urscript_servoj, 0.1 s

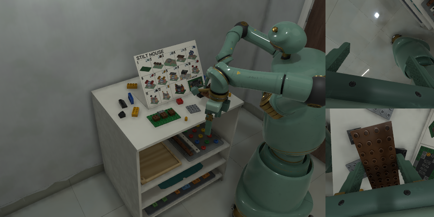R joints 125 11 -101 109 -118 96 -18, 482 11 93, 21 -1 -98, 98 -5 21, 63. L joints 50 141 -27 120 164 -98 30, 327 467 255, 0 0 -100, 0 -100 0, 110. Torso joints 144. Base. Camera 138 1256 926, 36 -70 -61, -88 -47 2
servoj([2.1873, 0.1878, -1.7578, 1.9068, -2.0615, 1.6686, -0.3128]) # right
rq_move(109) # right
servoj([0.8710, 2.4631, -0.4641, 2.0862, 2.8659, -1.7184, 0.5320]) # left
rq_move(0) # left
set_torso([0.144])
set_base([0.000, 0.000, 0.0000])

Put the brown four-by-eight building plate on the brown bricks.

servoj([2.1868, 0.1823, -1.7584, 1.9000, -2.0605, 1.6693, -0.3150]) # right
rq_move(132) # right
servoj([0.8702, 2.4582, -0.4679, 2.0821, 2.8619, -1.7181, 0.5295]) # left
set_base([0.002, 0.010, -0.0089])
